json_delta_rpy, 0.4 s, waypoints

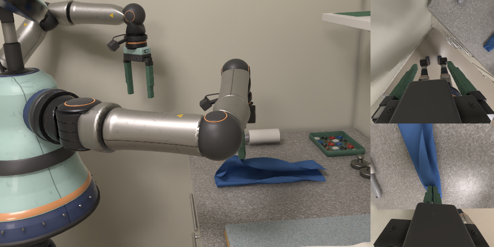R 431 -365 1003, 19 6 -98, -85 -48 -20, 2. L 411 -6 1126, 0 0 -100, 0 -100 0, 80. Camera -401 -936 1428, 70 64 -32, 67 -74 -5

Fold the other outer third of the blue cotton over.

{"right": {"position": {"x": -27.1, "y": 37.3, "z": -47.3}, "rotation": {"roll": 2.7, "pitch": -1.0, "yaw": -16.2}, "grip": 0.04}, "left": {"position": {"x": 0.2, "y": 0.1, "z": -0.1}, "rotation": {"roll": 0.0, "pitch": -0.1, "yaw": 0.0}}}
